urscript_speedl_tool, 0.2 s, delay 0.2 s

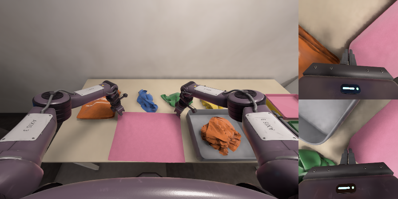R 227 719 446, -5 100 0, -67 -3 -74, 2. L -223 715 448, 5 100 0, 66 -3 -75, 2. Base. Head 0 50. Camera 764, 0 77 64, 100 0 0

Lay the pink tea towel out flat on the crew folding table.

speedl(in_tool([-0.018, -0.015, 0.047, 0.04, 0.05, 0.05]), a=5) # right
rq_move(255) # right
speedl(in_tool([0.017, -0.020, 0.049, 0.03, 0.01, -0.05]), a=5) # left
rq_move(255) # left
set_base([0.000, 0.000, 0.00])
set_head([0.00, 0.00])
